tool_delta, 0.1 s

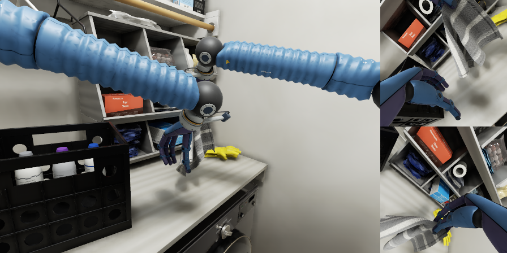R 34 129 726, 18 98 10, -48 0 88, 2, tips 14 29 145, 24 46 144, 4 46 143, -11 42 138. L -19 259 548, 0 100 0, 69 0 -72, 58, tips 15 -5 144, 23 -78 142, 6 -78 142, -10 -79 138. Camera 432, 1 24 97, 100 -5 0

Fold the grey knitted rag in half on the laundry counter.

R500500500500500500498t504540493i493478487m501487493r500500500 L500500500500500500499t500499500i500500500m500500500r500500500
